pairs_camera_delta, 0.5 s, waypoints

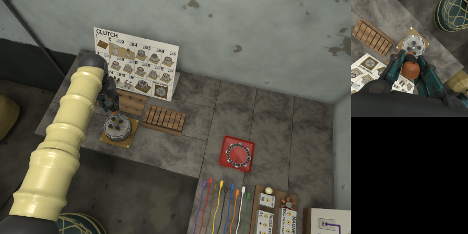R -256 -52 902, -1 43 90, -99 11 -7, 31. Base. Camera 1071, 0 -40 -91

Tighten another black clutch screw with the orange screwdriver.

position x=+2 y=-2 z=-6 rotation rx=+0.5 ry=-0.9 rz=-1.1 grip=-31 | base forward=+0 left=+0 turn_left=+0.0
